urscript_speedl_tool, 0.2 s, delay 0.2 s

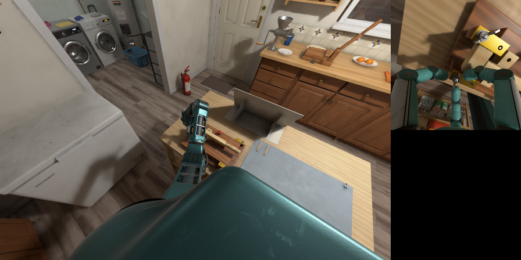R -32 665 494, 0 100 0, 77 0 -64, 32, tips 0 -24 136, 21 12 137, -22 12 137. Base. Head -53 54. Camera 791, 0 81 59, 100 0 0

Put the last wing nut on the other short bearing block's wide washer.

speedl(in_tool([0.000, -0.001, -0.108, 0.00, 0.00, 0.00]), a=5)
rq_move(199)
set_thumb([0.000, 0.000, 0.000])
set_index([0.000, 0.000, 0.000])
set_middle([0.000, 0.000, 0.000])
set_base([-0.001, 0.000, 0.00])
set_head([0.00, 0.00])
